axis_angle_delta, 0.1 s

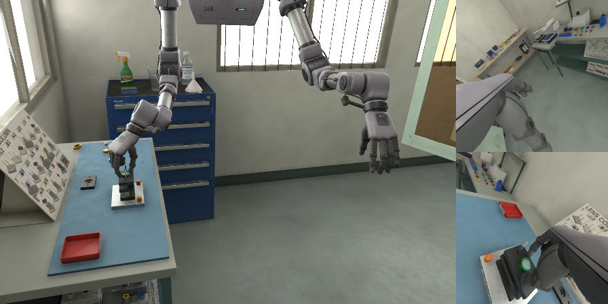R 404 -343 112, 4 -3 -100, 75 -66 5, 20, tips 15 22 124, 23 70 126, 5 43 74, -11 40 66, -27 38 59. L 593 425 269, 0 0 -100, -100 0 0, 96, tips 15 12 123, 26 -105 124, 5 -106 125, -16 -106 122, -40 -102 103. Base. Camera 1528 0 703, -91 2 -41, 0 100 3

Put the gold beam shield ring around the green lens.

right position: 0.0 0.0 3.0; gripper: 2.0; thumb: 0.0 0.0 0.0; index: 0.0 0.0 0.0; middle: 0.0 0.0 0.0; ring: 0.0 0.0 0.0; little: 0.0 0.0 0.0
base: 0.0 0.0 0.0
